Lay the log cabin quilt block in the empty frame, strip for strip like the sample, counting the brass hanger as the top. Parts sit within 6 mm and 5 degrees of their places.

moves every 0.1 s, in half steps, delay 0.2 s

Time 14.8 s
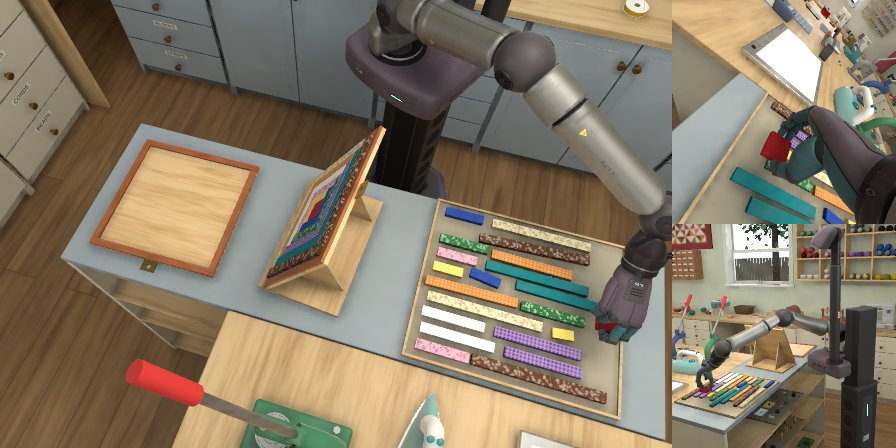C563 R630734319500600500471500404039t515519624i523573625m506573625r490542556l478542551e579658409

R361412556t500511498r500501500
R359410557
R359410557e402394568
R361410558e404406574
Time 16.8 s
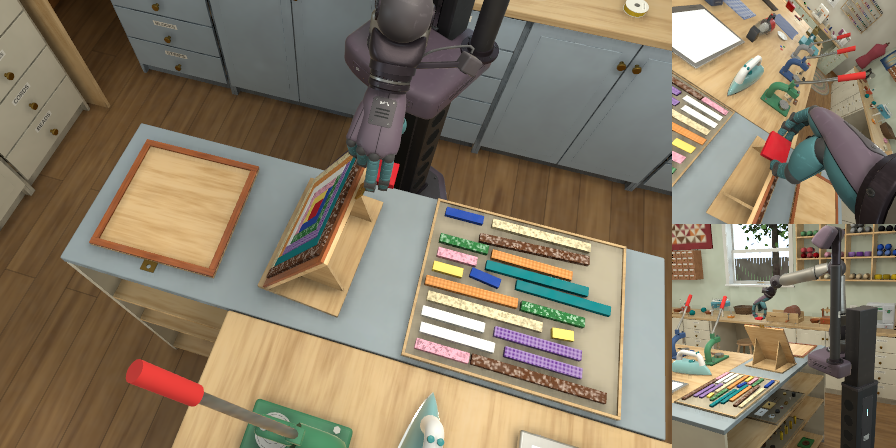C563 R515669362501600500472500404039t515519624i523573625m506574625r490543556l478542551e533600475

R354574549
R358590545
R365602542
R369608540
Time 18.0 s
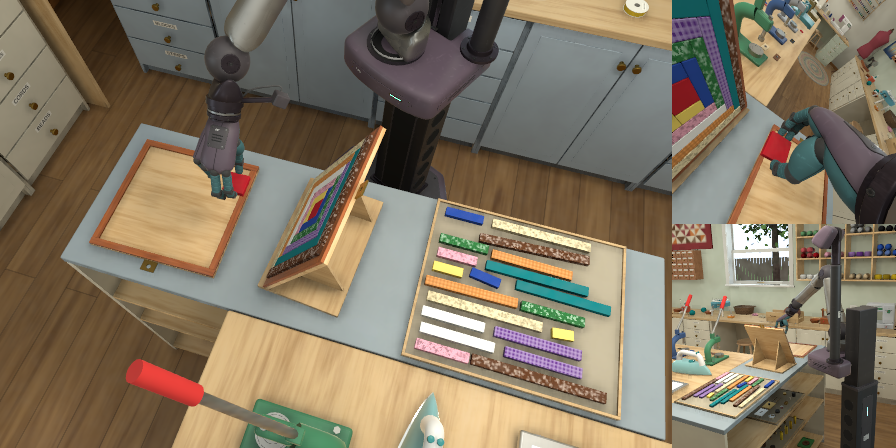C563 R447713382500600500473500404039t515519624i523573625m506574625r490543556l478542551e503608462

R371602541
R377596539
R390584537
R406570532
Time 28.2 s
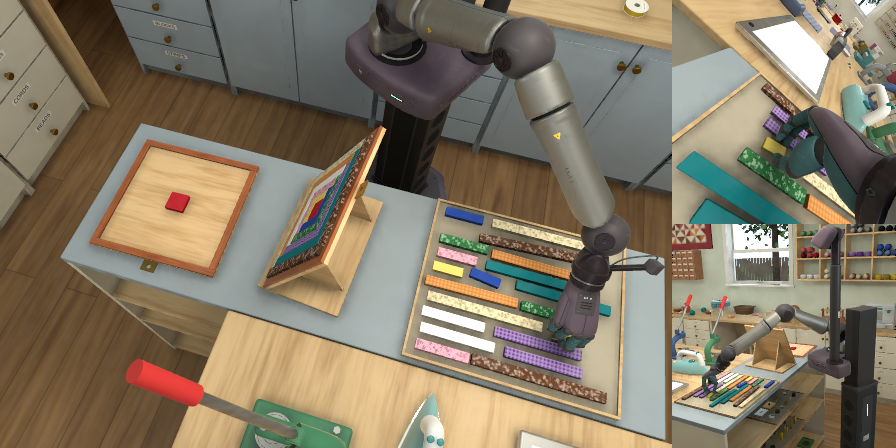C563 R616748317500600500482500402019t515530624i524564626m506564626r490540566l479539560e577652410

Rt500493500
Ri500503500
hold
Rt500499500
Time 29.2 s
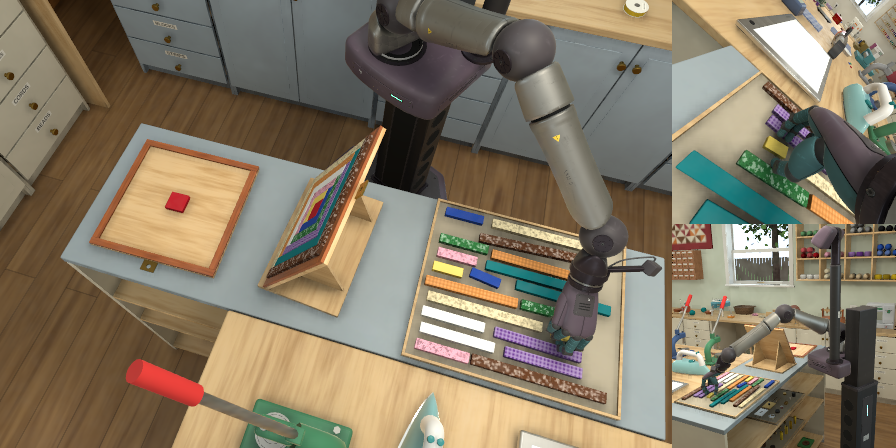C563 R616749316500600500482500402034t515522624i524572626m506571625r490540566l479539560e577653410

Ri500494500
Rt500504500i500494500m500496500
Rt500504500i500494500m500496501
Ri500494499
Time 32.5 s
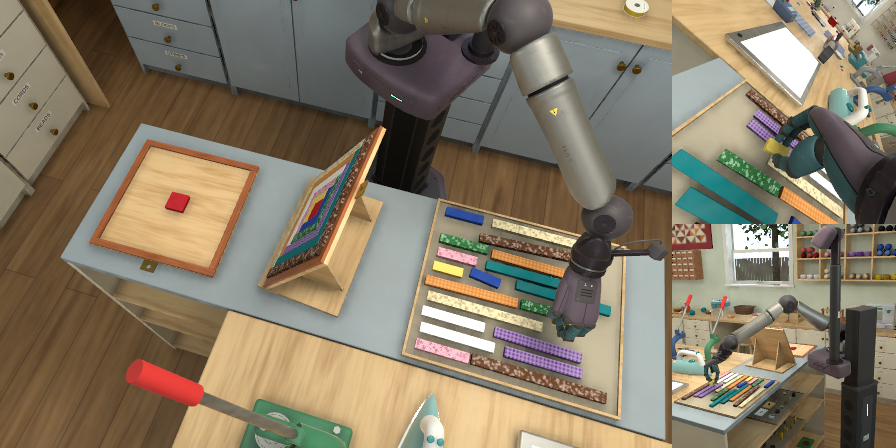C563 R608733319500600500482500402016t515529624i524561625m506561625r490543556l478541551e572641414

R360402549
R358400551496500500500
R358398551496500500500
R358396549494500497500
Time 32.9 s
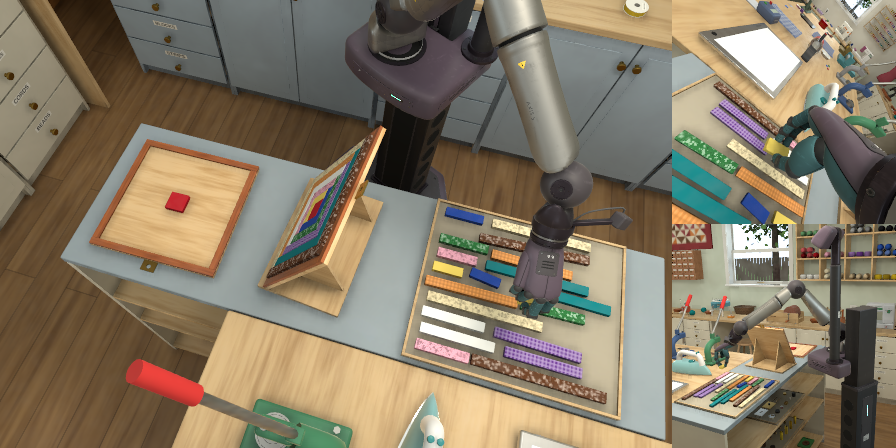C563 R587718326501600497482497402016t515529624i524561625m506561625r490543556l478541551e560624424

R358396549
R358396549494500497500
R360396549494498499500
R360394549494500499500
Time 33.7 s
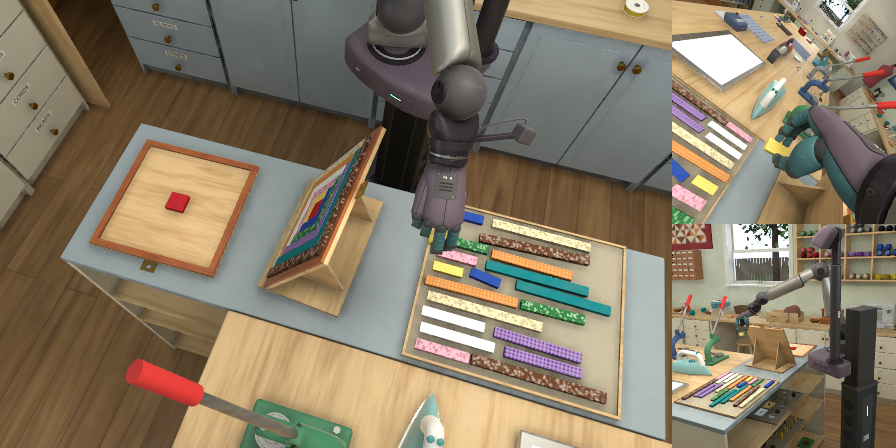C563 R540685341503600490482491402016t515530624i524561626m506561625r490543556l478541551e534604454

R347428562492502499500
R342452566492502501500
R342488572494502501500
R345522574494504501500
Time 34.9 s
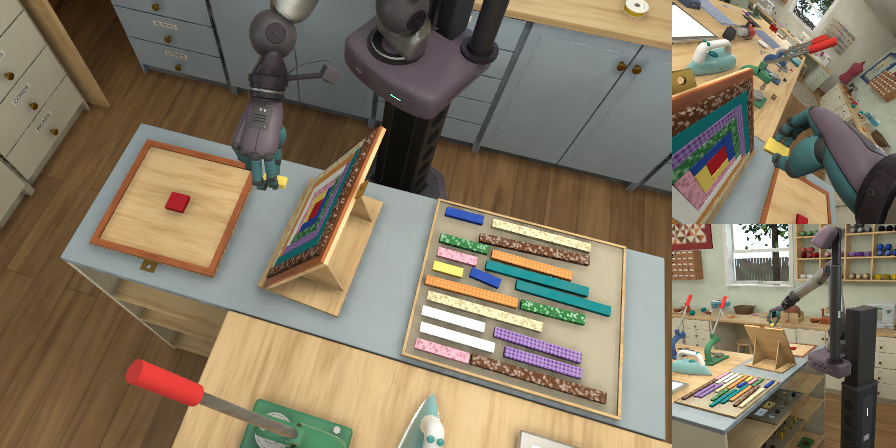C563 R469692372499598479476479405016t516530624i524561626m506561625r490543556l478541551e520602470

R378612569493506505500
R378612569493506505500
R376610569495506506500
R376610569495506506500
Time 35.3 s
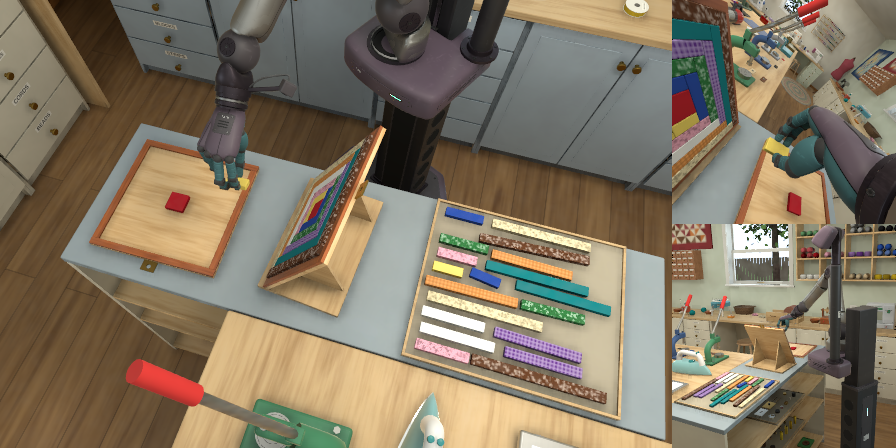C563 R448710383496597476473476407016t516530624i524561626m506561625r490543556l478541551e501607470

R378608567496504504500
R382606566496504504500
R393594559
R410580551
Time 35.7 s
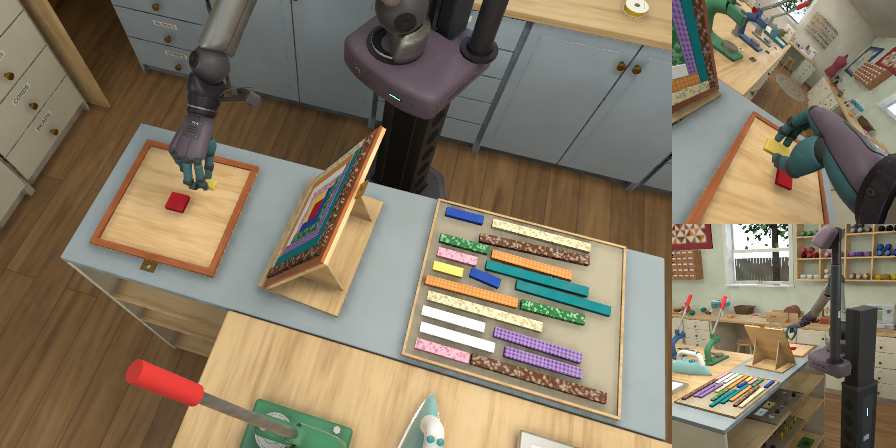C563 R427728393494596473471473408016t516530624i524561626m506561625r490543556l478541551e480620475

R431562539498502502500
R449544529
R470526519
hold
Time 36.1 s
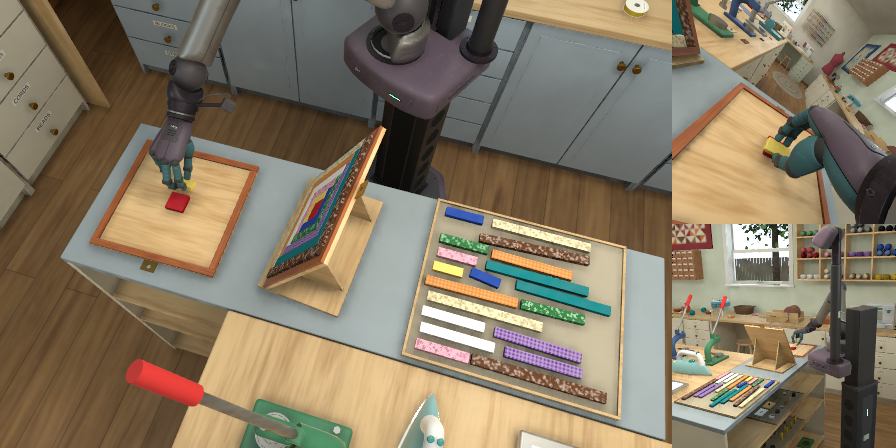C563 R413742401493596472470471409016t516530624i524561626m506561625r490543556l478541551e467633478

hold
hold
hold
hold
hold
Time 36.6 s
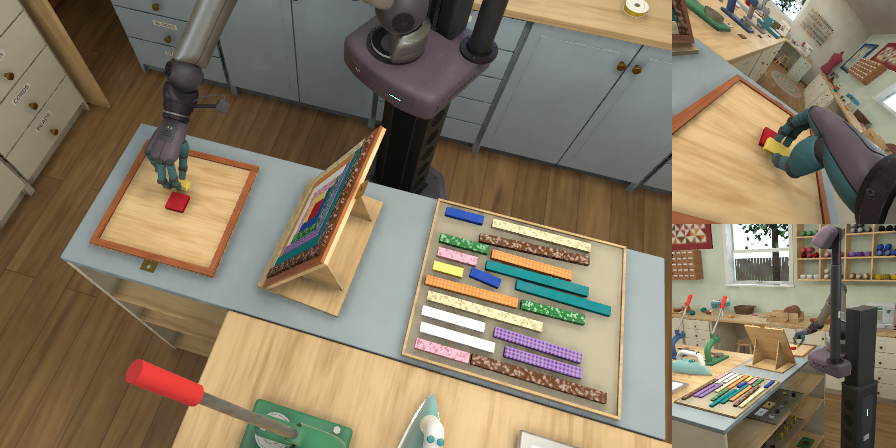C563 R410744403492596472470471409016t516530624i524561626m506561625r490543556l478541551e465636479

R504500498t500511497i498494498
hold
hold
R504498500
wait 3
R502512504500498500500
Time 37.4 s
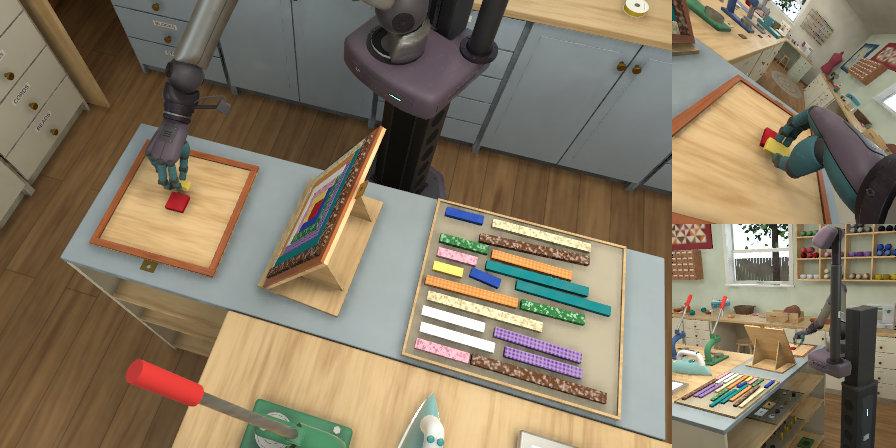C563 R410744403492596472470471409016t515530624i523561626m506561625r490543556l478541551e465636479

R501524506
R501530506
R502524502500498502500
R502512498
R502506496
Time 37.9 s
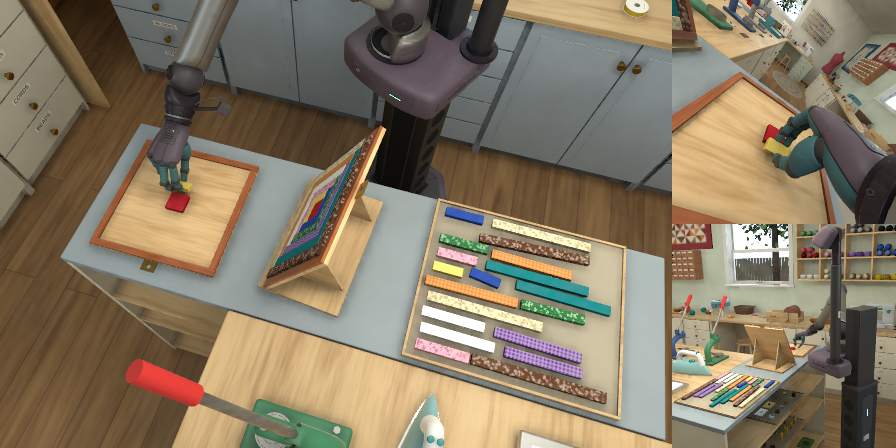C563 R410747403493596472471471409016t515530624i523561626m506561625r490543556l478541551e463639479

R501500494
Rt500508498i500496499m500496498
R500498496t500503499i500499499m500499499
Rt500499500i500501500m500501500
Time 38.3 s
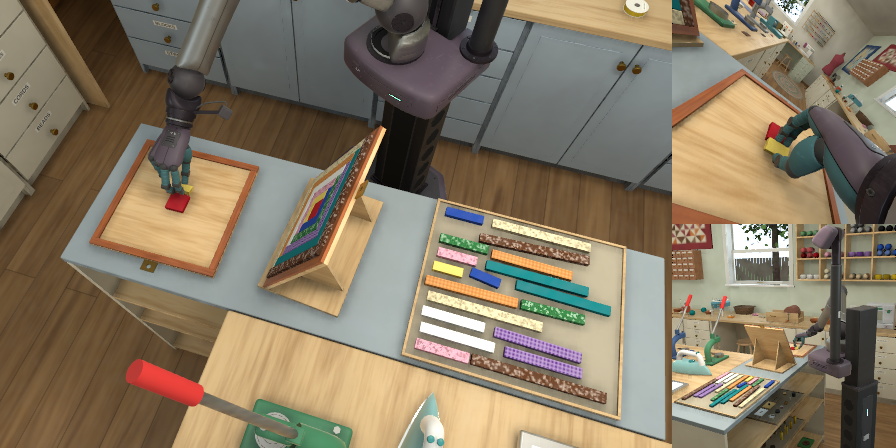C563 R410749403492596472472471409016t515530624i523561626m506561625r490543556l478541551e462640479

Rt500497500i500503500m500503500
Rt500496500i500504500m500504500
hold
Rt500499500i500504500m500503500r500499502l500499501
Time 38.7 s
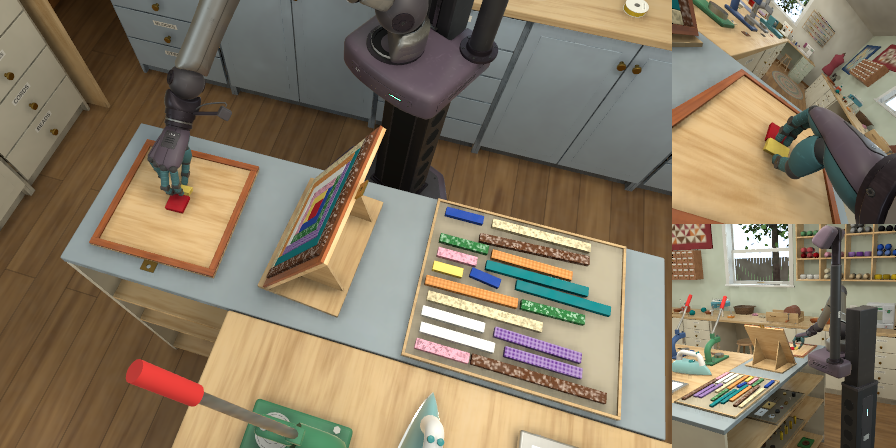C563 R410749402492596472472471409020t515528624i524562626m506563625r490543556l478541551e462640479

Rt500501500r500498506l501498505
Rr500498504l500499504
Rr500497504l501498504
Rr500498504l501499504
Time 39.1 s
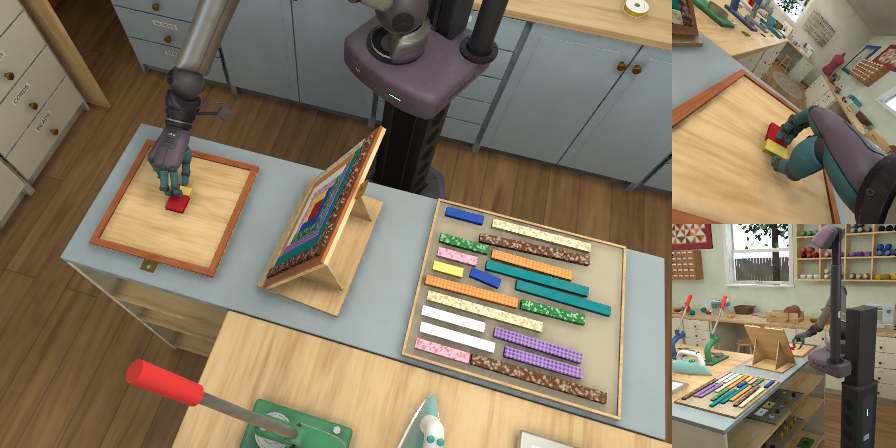C563 R410749402492596472472471409026t515525624i524567626m506567625r490542558l478540552e462640479

hold
Rl500501503
Rr500500502l500500501
Rl500500501
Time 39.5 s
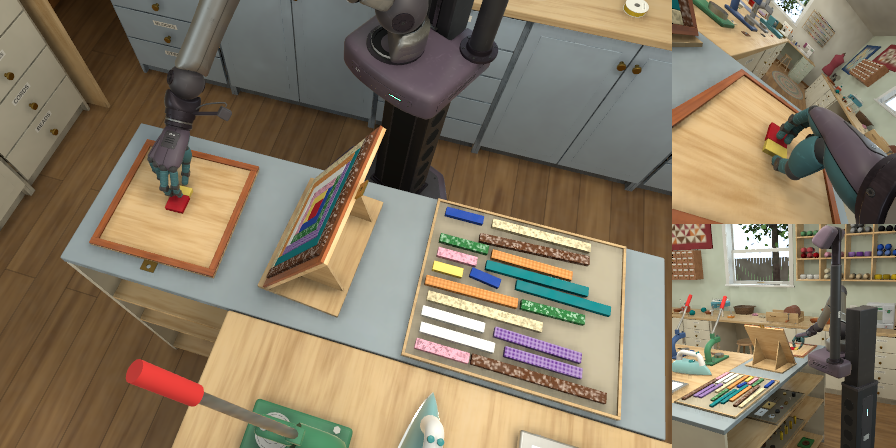C563 R410749402492596472472471409026t515526624i524568626m506567625r490539564l479539558e462640479

R502492500r500501501
R502480500r500501501
R512470497t500503500i500498500m500499500
R527464489t501507499i500496499m500497499r500500499l501501499
R553456477502500498500t500502500i500498500m500499500r500500501l501500500
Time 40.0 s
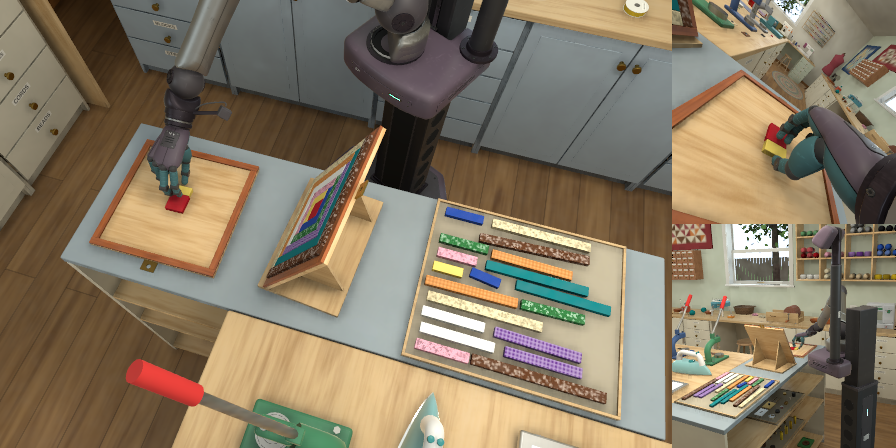C563 R410748402492596472472471409026t515526624i524568626m506567625r490540565l478539559e462640479

R574442466t500505499i500497500m500497500r500500499l500500499
R597426454504498496500t499500500i499500500m501500500r500500501l500500501
R614412448506496497500t500498500i500501500m501500500
R625402443508494497500t500497501i500501500
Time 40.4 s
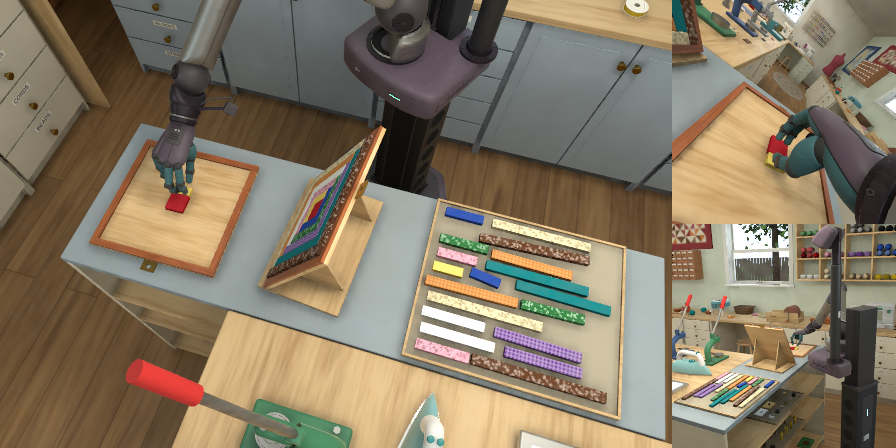C563 R416741399492596472471471409019t515530624i524565625m506565625r490540566l479539559e467633479

R627398443511494495500
R627396443511494495500
R625394445511492493500
R625390445513492493500
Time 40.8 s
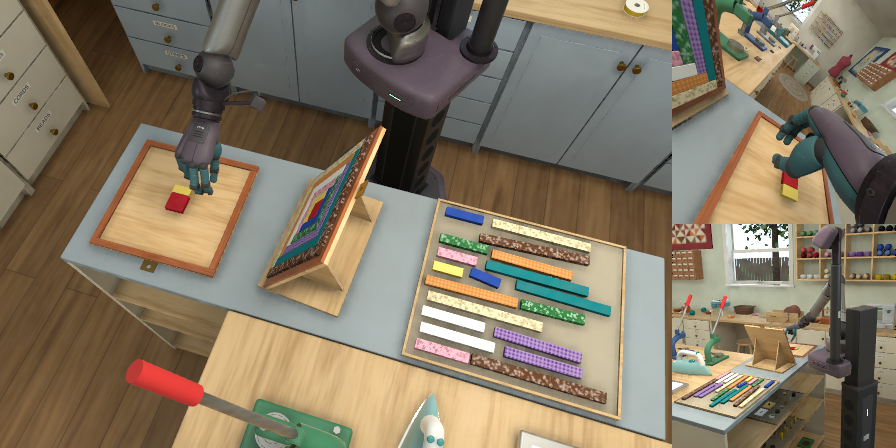C563 R435726390495597476473475407021t515529624i523565625m507565625r490540566l479539560e482619474

R622388447513492493500
R622386447513492493500
R622386449513494493500
R622386449513494495500
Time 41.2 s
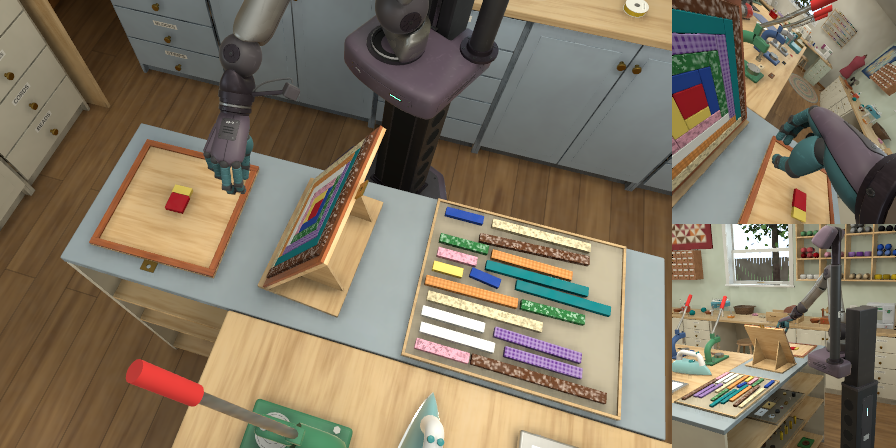C563 R456709381499598483477483404021t515529625i523565625m507565625r490540566l479539560e504606468

R622388451513496495500
R624390453511496495500
R626394453510498497500
R634402454508500497500
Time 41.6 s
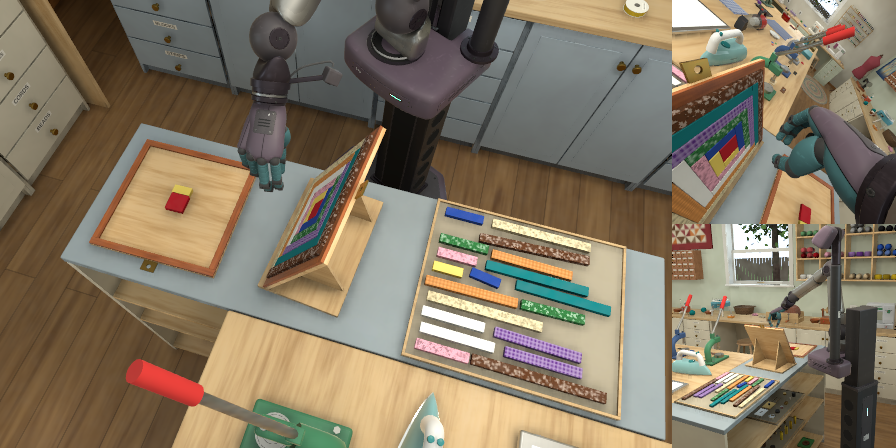C563 R476690372502599490480490402021t515529625i523565625m507565625r490540566l479539560e523601469

R642414453508502499500
R650442456506502499500
R653478458506504501500
R651522464504504500500
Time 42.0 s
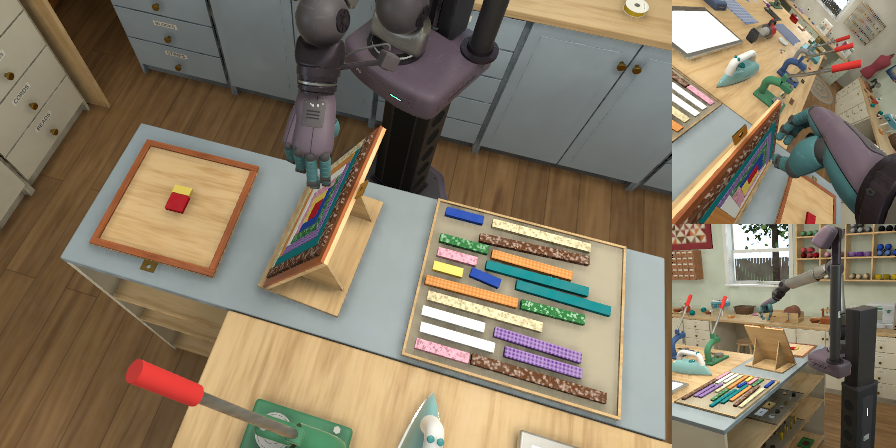C563 R497674364503600495481496402021t515529625i523565625m507565625r490540566l479539560e531600473

R642566471504506500500
R627600477502506500500
R612624484502506502500
R600636488500506502500
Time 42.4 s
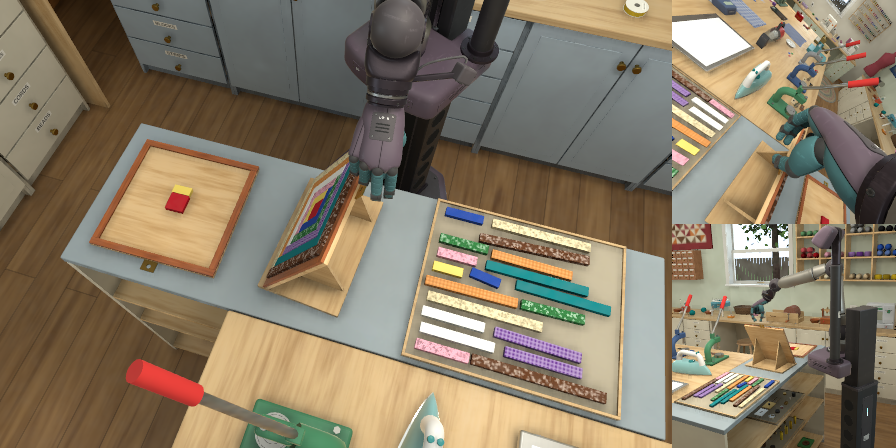C563 R522675357503600498479499402021t515529625i523565625m507565625r490540566l479539560e532600471

R591644492500506502500
R585650493500506502500
R579652494500506502500
R575652496500506502500
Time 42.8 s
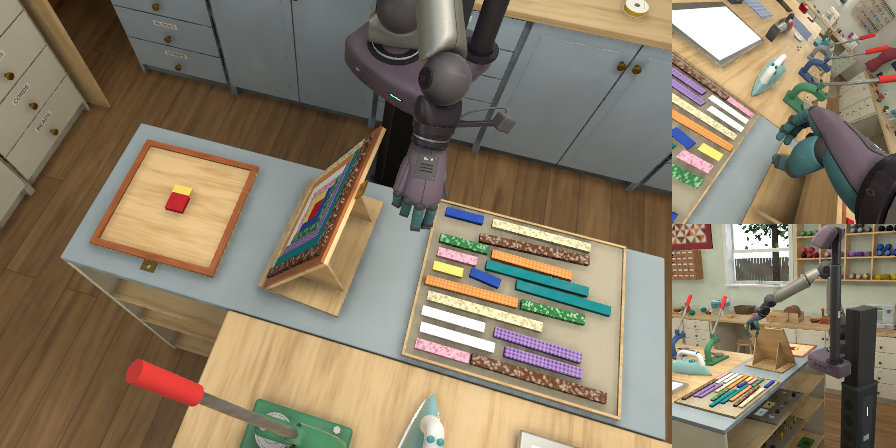C563 R539697354501600500475500403021t515529625i523565625m507565625r490540566l479539560e533602459

R569650497
R563638497
R553622498498502500500
R540596498
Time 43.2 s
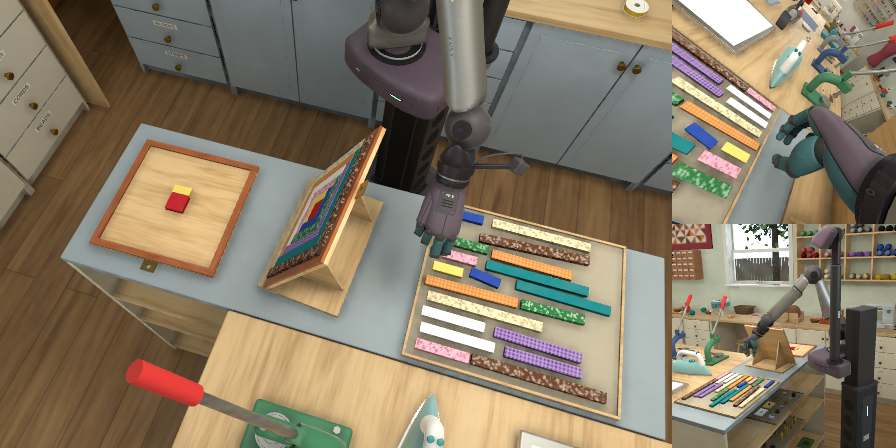C563 R552722353500600500472500404021t515529625i523565625m507565625r490540566l479539560e543608442

R530572501500502500500
R520548502
hold
hold
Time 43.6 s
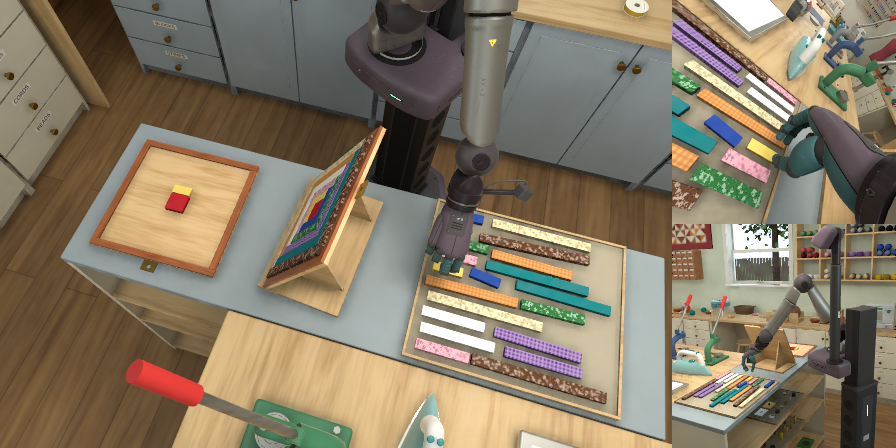C563 R560740352500600500472500404021t515529625i523565625m507565625r490540566l479539560e560617433

hold
hold
hold
hold
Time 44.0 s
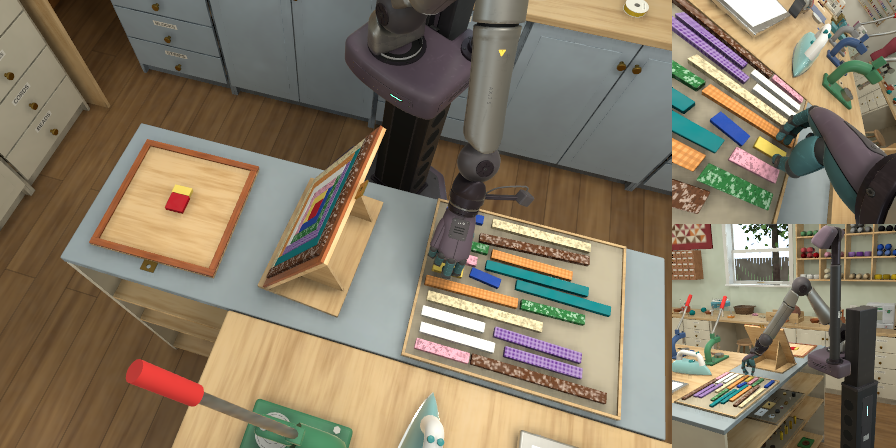C563 R561743352500600500471500404021t515529625i523565625m507565625r490540566l479539560e564620431

R498500502
R496500504
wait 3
R500512502
R500526500
R502534500
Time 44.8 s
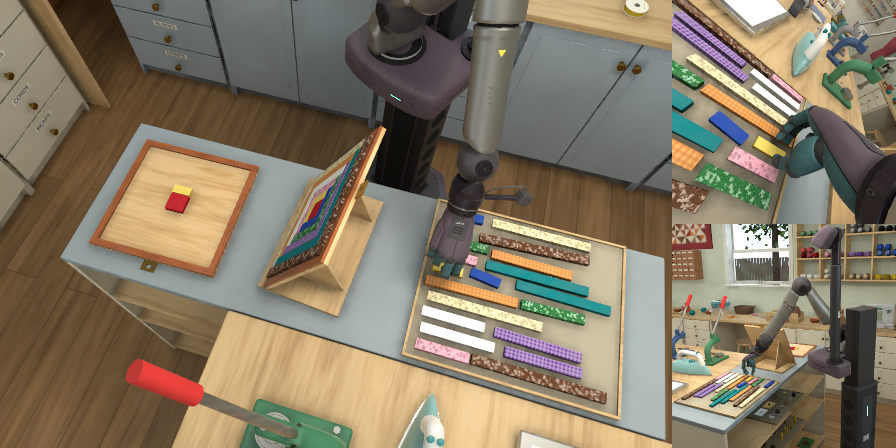C563 R560744352500600500471500404021t515529625i523565625m507565625r490540566l479539560e564620431

R502530500
R500518502
Rt500494500i500505500m500505501
hold
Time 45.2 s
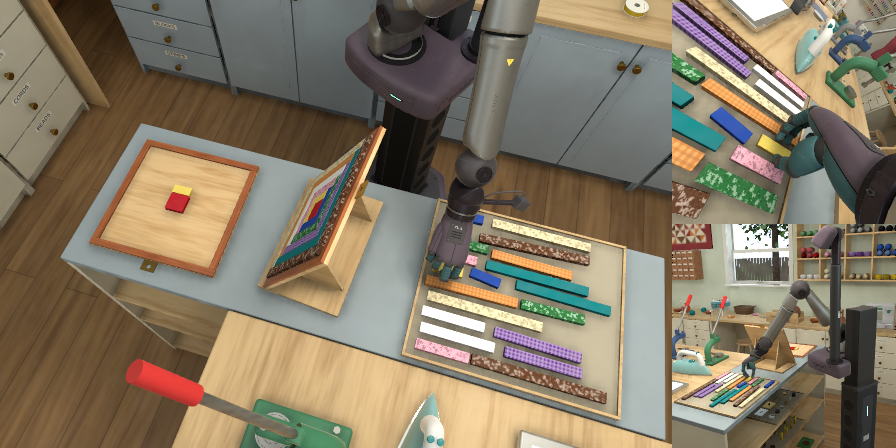C563 R561748352500600501471501404021t515529625i523565625m507565625r490540566l479539560e571624430

hold
Ri500502500
hold
Rm499501500
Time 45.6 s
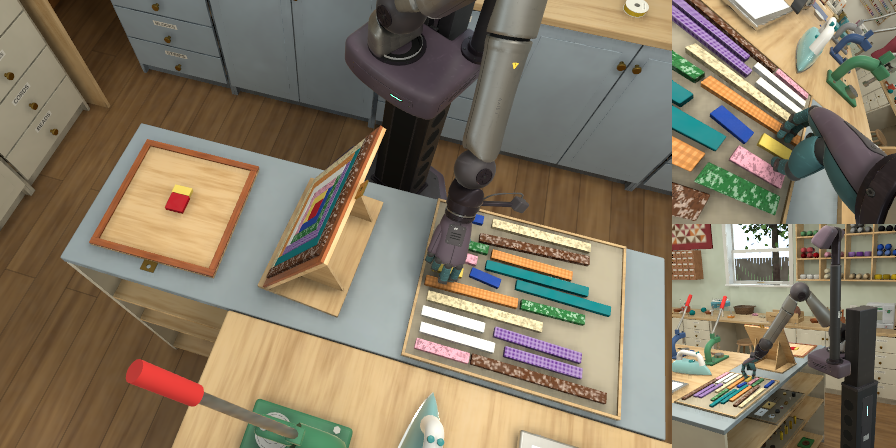C563 R561749352500600500471500404031t515524625i524570625m507569626r490540566l479539560e574626430

Rm499502499
hold
R500500504m500501500
R500504504
R500508504m500499501
R500508502
Rm501500501
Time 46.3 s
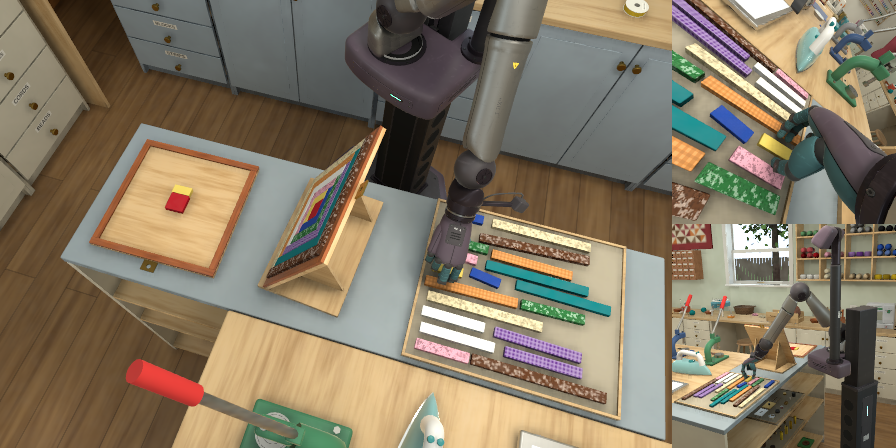C563 R561749352500600500471500404032t515523625i524570625m506571625r490540566l479539560e575626430

hold
Rt500506500i500496500m500495500
Rm500495500
Rt500506500i500496500m500495500
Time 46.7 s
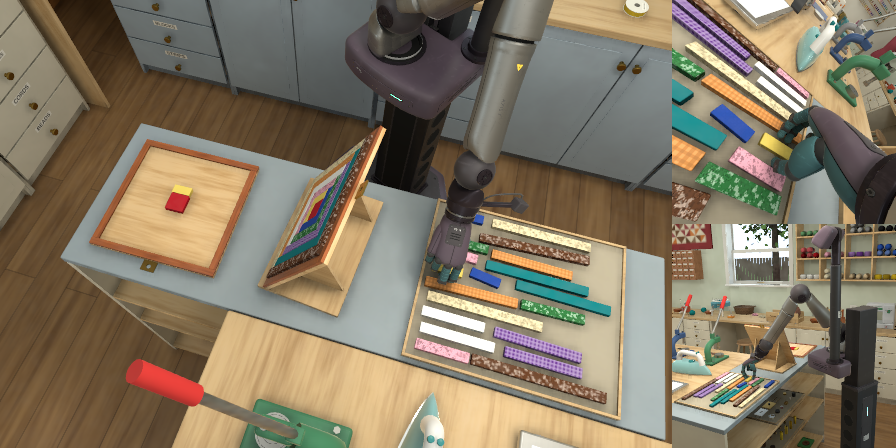C563 R561750352500600500471500404031t515523625i523570625m506569625r490540566l479539560e578628431

Rt500505500i500496500m500495500
Rt500505500i500496500m500495500
Rt500500499i500495500m500500499
Rt500499499i500495500m500501499
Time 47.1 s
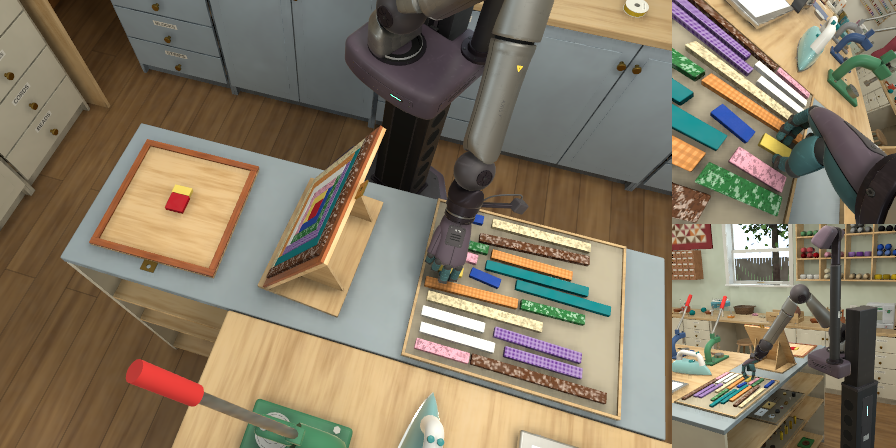C563 R561750352500600500471500404020t515529625i523565625m506563626r490540566l479539560e578628431

Rt500506499i500499500m500497499
Rt501512498i500499499m500494499r500500498l500500498
R500500504t502516496i499497498m500493498r500500497
Rl501500497
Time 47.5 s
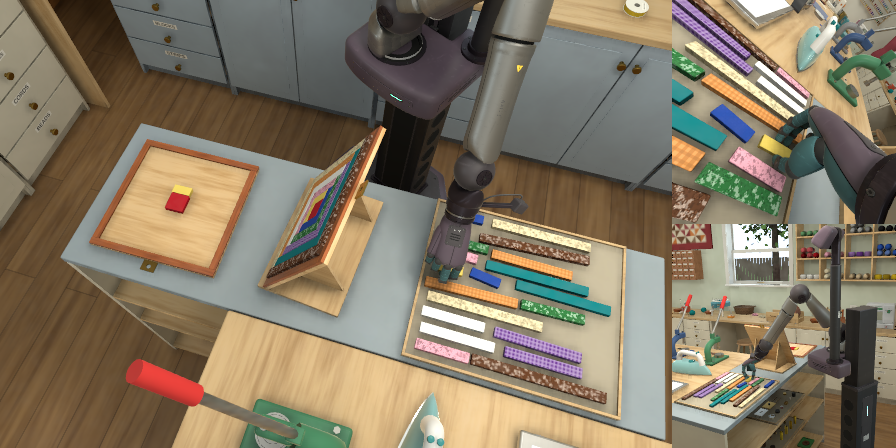C563 R561750352500600500471500404019t515528624i524562626m506563625r490540566l479539560e578628431

Ri499495498m499493497r500500497
Rt501512497r500500497l501501497
R498498502m499492497
R498490502r500500497l500500498
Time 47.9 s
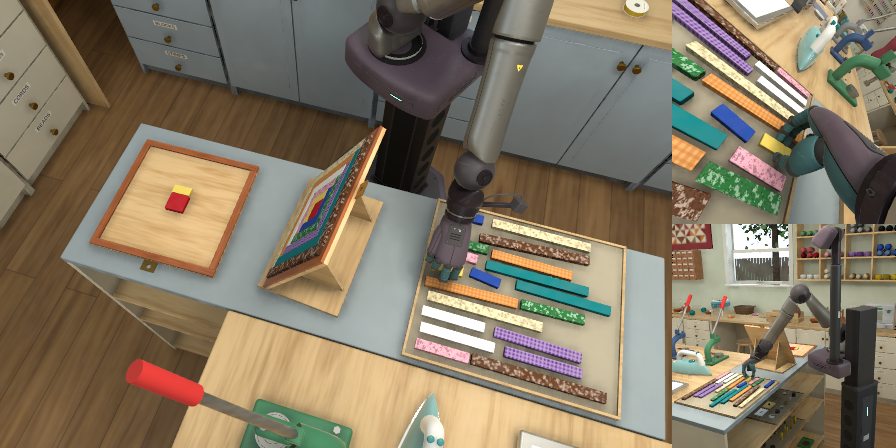C563 R561750352500600500471500404016t515531624i523563625m507562625r490540563l479539557e578628431

R500476502l500500498
R500456502t501509497i500497499m500495498r500501497l500500498
R498442504
R498436504
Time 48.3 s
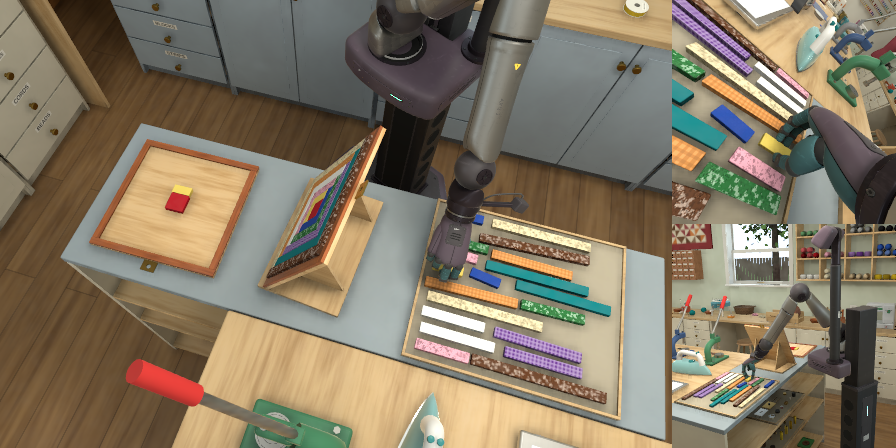C563 R561749352500600500471500404016t515531625i523562625m506561625r490540560l479540554e574626430

R500446504t500509498i500498500r500501501l500501501
R500466504
hold
R500494502
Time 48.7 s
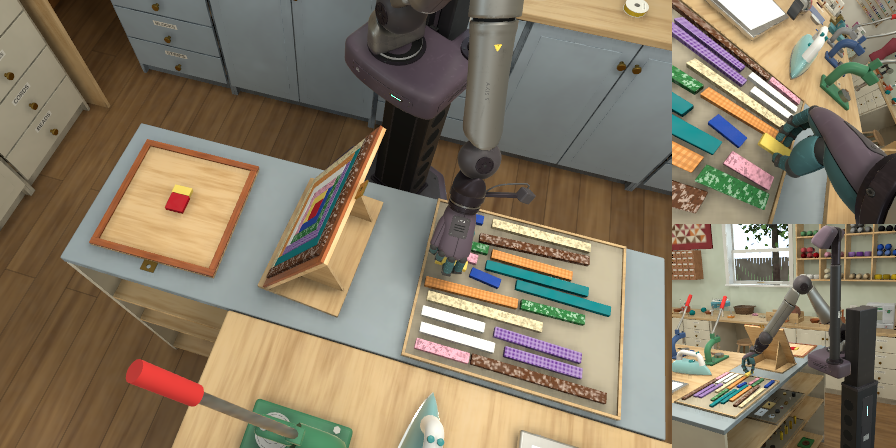C563 R561740352500600500471500404016t516530624i524563625m506562625r490541558l479540553e560617432

hold
hold
R494476503
R487450507500498500500
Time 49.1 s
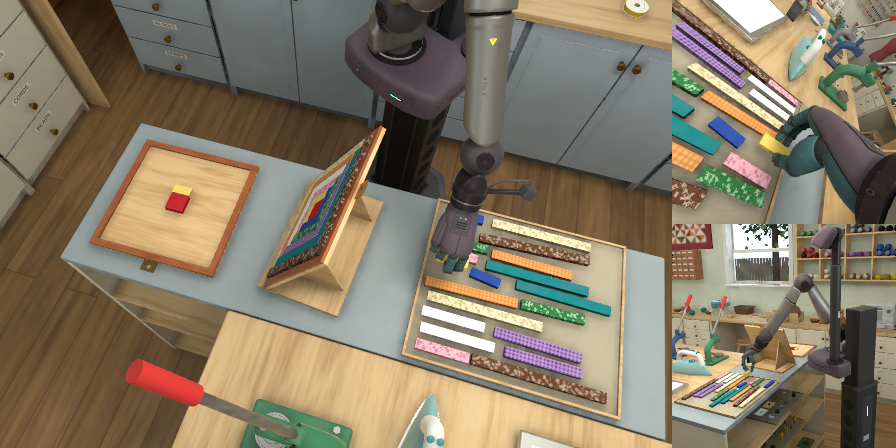C563 R561738352500600500471500404016t515531625i524563625m506562625r490542559l478541554e558616433

R475414509500496500500
R466386513500494500500
R456358513502490500500
R450342515502486500500
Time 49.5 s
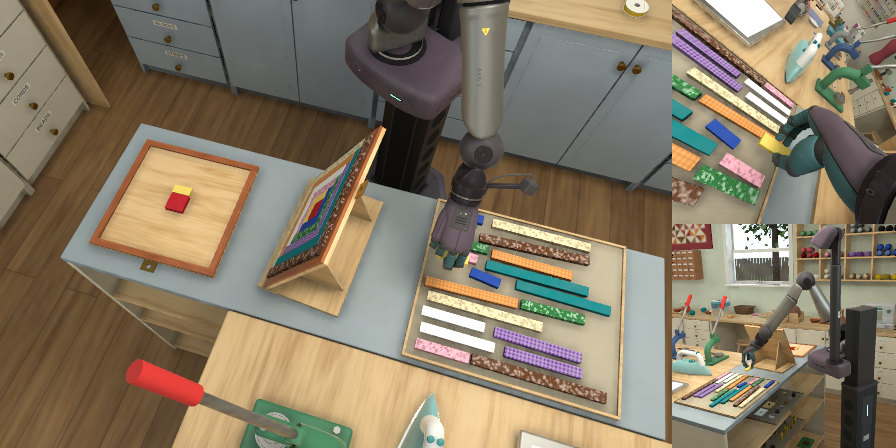C563 R559732353500600500472500404016t515531625i524563625m506562625r490542559l478541554e552613437

R442336518504484498500
R435336521504480498500
R427338524504476498500
R419342528504474500500
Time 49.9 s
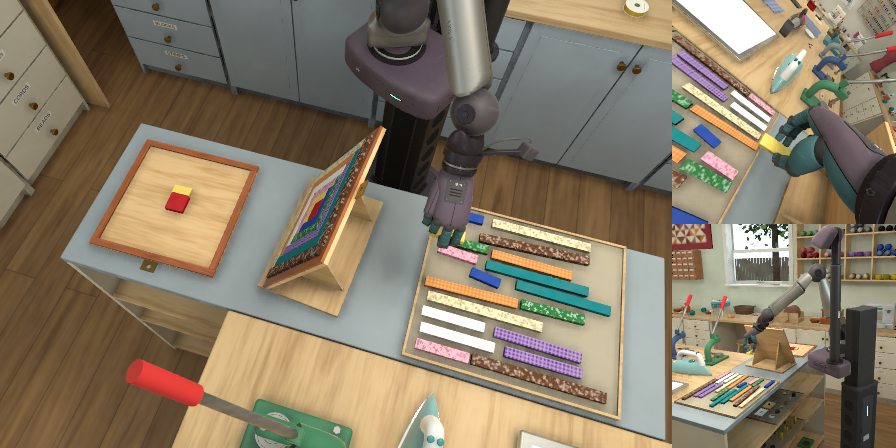C563 R551708355500600501478501403016t515531625i524563625m506562625r490542559l478541554e537604452

R406354532506470501500
R392368535506468501500
R373394541508464499500
R354424545508462499500t499508498i499497499l501499500
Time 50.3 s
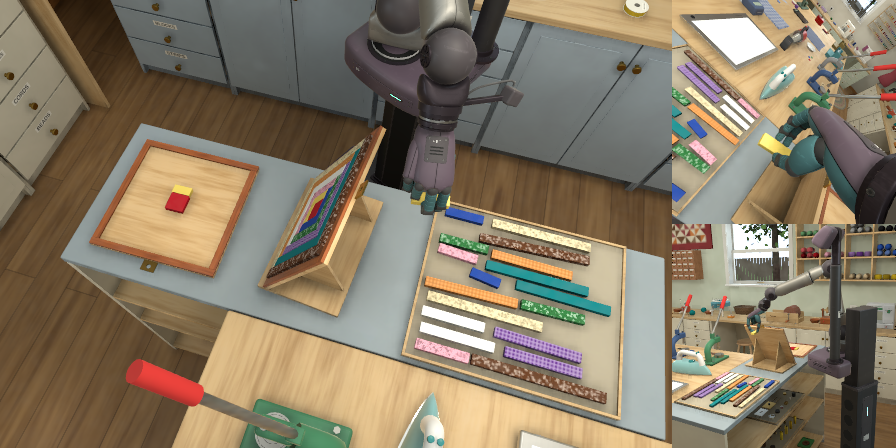C563 R538682359500600504491504400016t515531625i524563625m506562625r490542559l478541554e532600468

R342466548508460501500
R338504549506458501500
R342540550508454503500
R346566550508452503500
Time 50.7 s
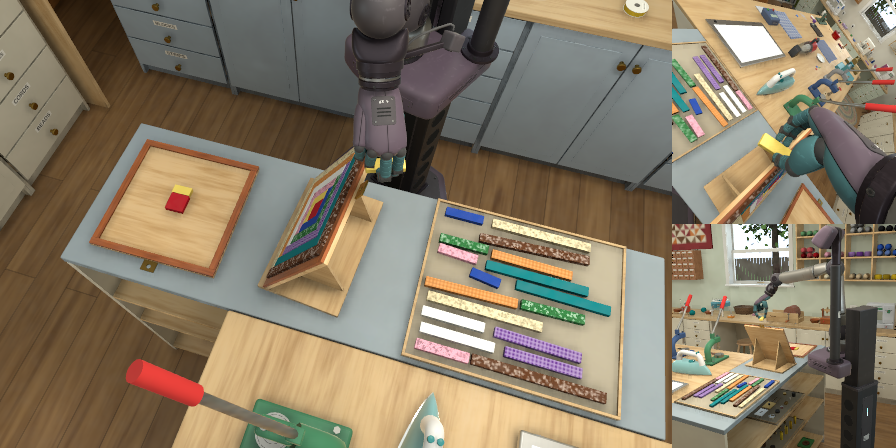C563 R516668365499600508511508401016t515530625i523563625m506562625r490542559l479540554e531600473

R352584547508450503500
R358598545508450505500
R365606544508448505500
R371612543509448507500
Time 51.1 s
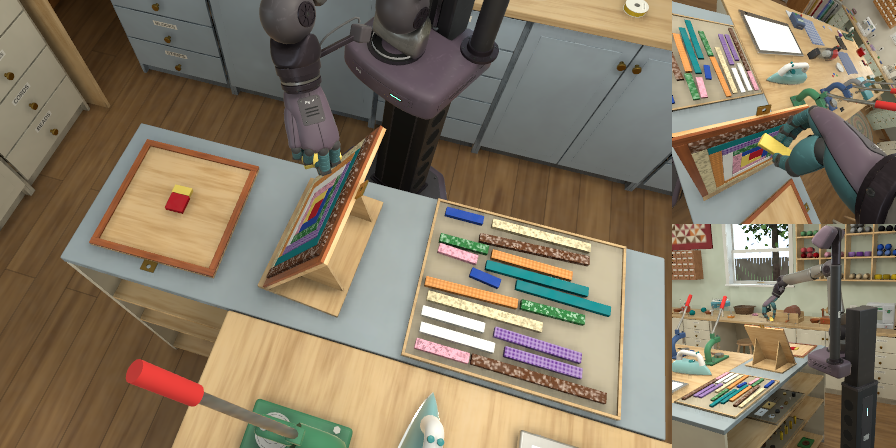C563 R490677373495599512536513408016t515530625i523562625m506562625r490542559l479540554e522602466

R375616541509446507500
R377620541507446509500
R379622539505448509500
R379622539505450509500
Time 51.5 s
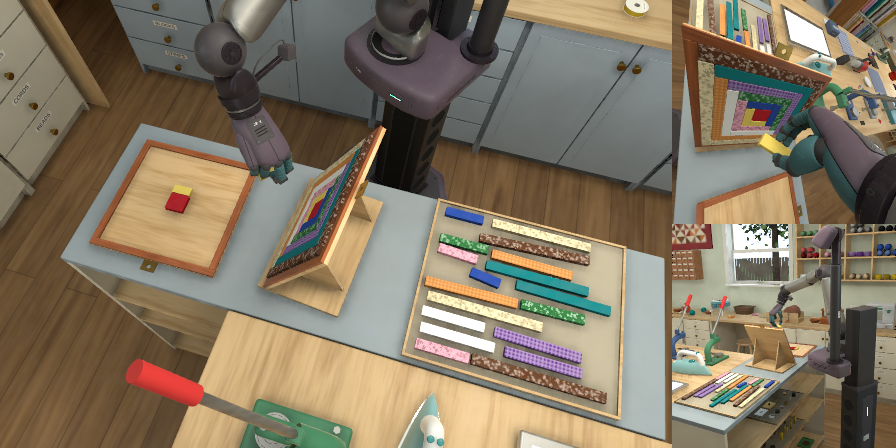C563 R468695379488598514561518423016t515530625i523562625m506562625r490542559l479540554e505609457

R381624538505452509500
R381624538505454509500
R383622538503456508500
R388616536503462506500
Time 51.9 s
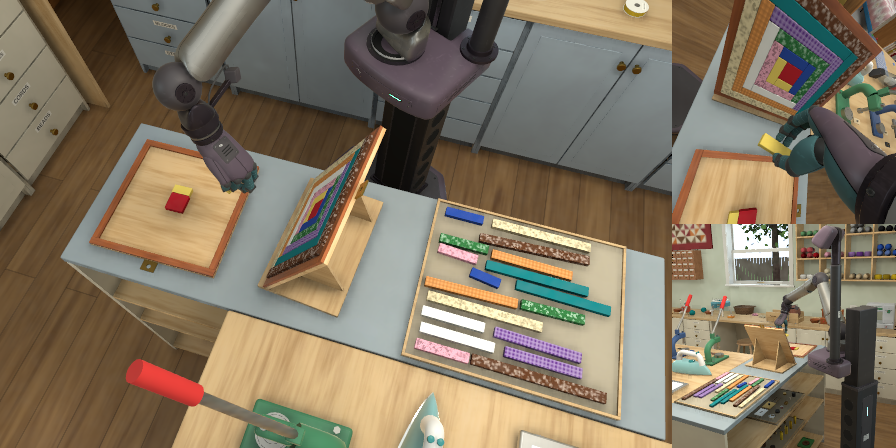C563 R447715385480597513580524444016t515530625i523562625m506562625r490542559l479540554e487621450

R400602534501468506500
R414586529502476504500
R433566521502484504500
R452548515502490504500
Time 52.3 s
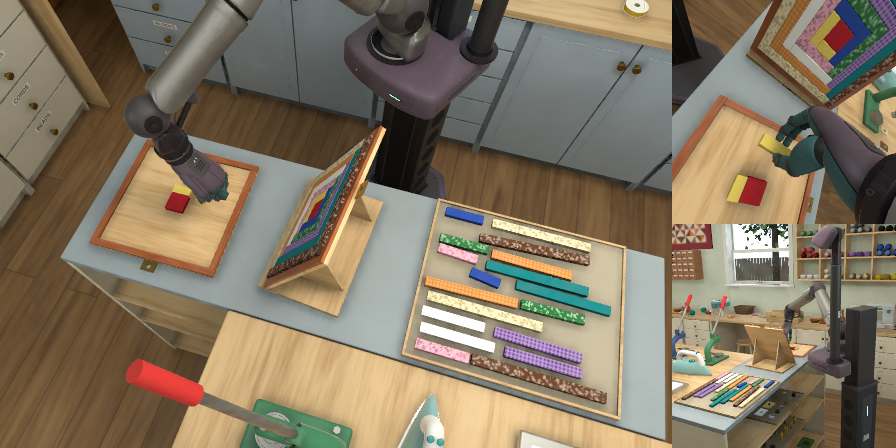C563 R428734391474596509589527464016t515530625i523562625m506562625r490542559l479540554e473637446

R473528509500494504500
R487512507
hold
hold
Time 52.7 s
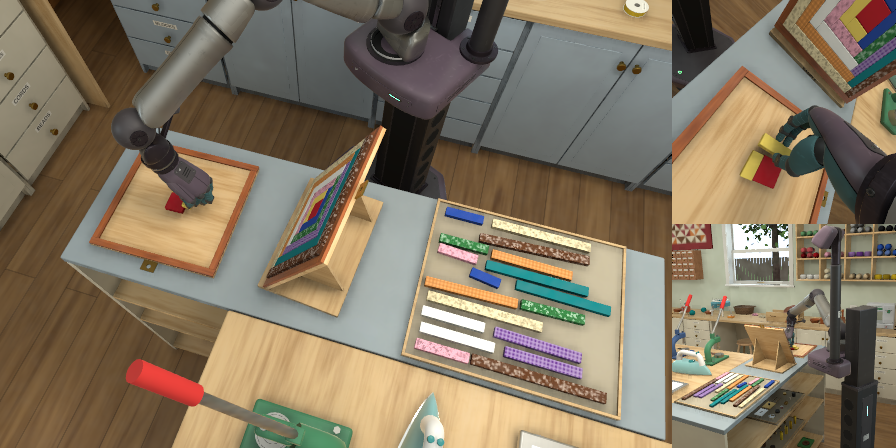C563 R419744394472596508591529471016t515530625i523562625m506562625r490542559l479540554e467646445

hold
hold
hold
R504498500
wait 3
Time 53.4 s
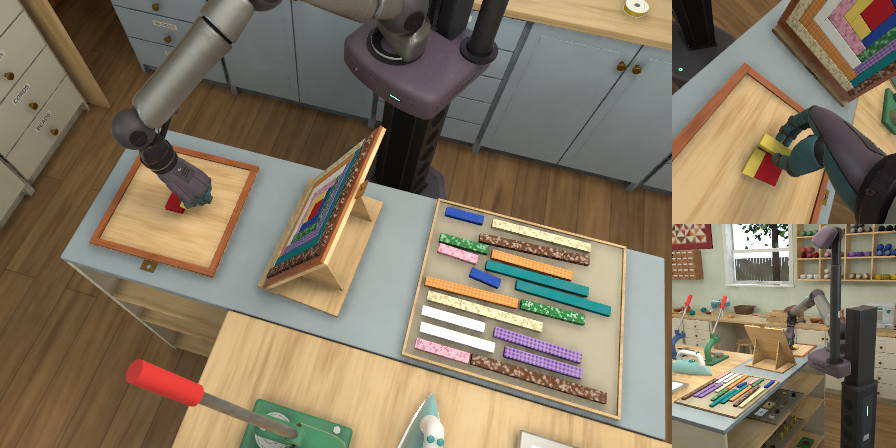C563 R418744394471595507591530472016t515530625i523562625m506562625r490542559l479540554e467646445

hold
R504514498500496498500
R504526496502494498500
R504532496
R502524498
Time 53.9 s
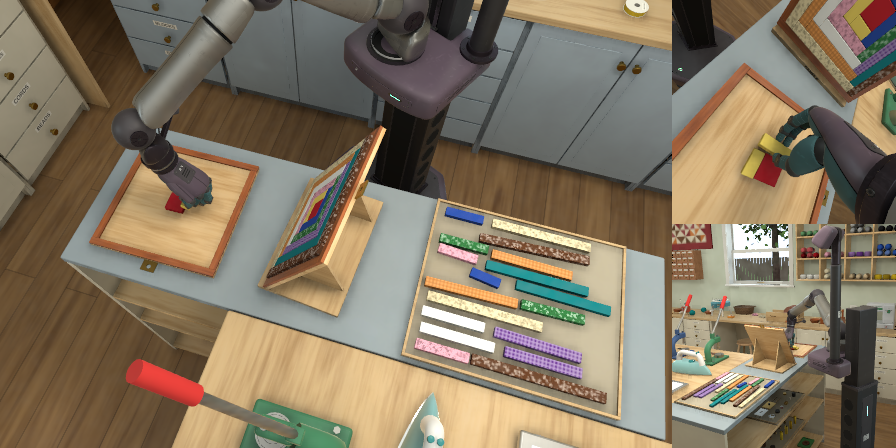C563 R419745394471595507591530472016t515530625i523562625m506562625r490542559l479540554e467647445

R500514502
R498506504
R496500504
R494500503t500506499i500499500
